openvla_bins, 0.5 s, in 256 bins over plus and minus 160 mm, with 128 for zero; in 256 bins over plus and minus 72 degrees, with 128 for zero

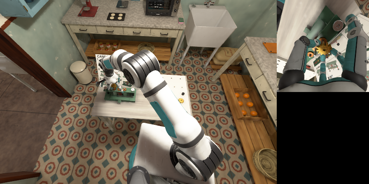R -198 -50 938, 0 50 87, 33 -82 47, 43, tips 0 -24 146, 89 -29 145, 19 26 146, -19 26 146, -89 -29 145. Base. Camera 926, 0 -50 -87

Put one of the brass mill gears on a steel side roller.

124 136 131 129 128 129 45 128 127 129 128 128 128 127 128 128 129 128 128 128 128 128 128 128 128
